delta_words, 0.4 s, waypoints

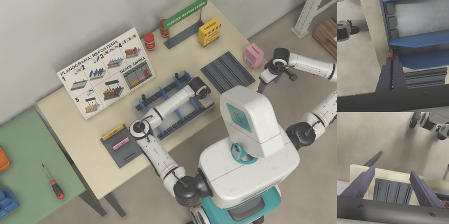R 407 1661 830, 0 100 0, -79 0 -61, 85. L 125 1753 789, 18 97 13, -57 0 82, 3. Base. Camera 1852, -3 92 39, 100 3 0

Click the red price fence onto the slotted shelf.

R right 0 L left 8 down 4 near 4 tipnear 3 ccw 1 tipleft 5 close 3 B500500500
